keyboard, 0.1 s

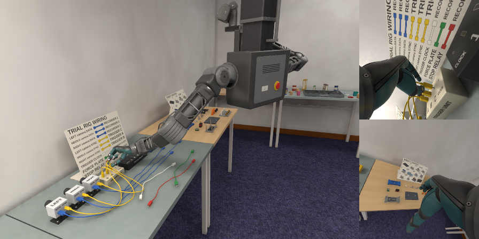R 431 129 1688, 0 100 0, -60 0 80, 96, tips 15 -12 123, 21 106 124, 4 106 125, -13 107 122. L -407 594 1094, -60 62 -51, 80 44 -41, 6, tips 14 -32 124, 15 -62 125, 7 -44 74, -10 -40 66. Base. Camera 681, -1 30 95, 100 4 0

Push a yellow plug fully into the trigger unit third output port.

L> x6 index 1 2 0
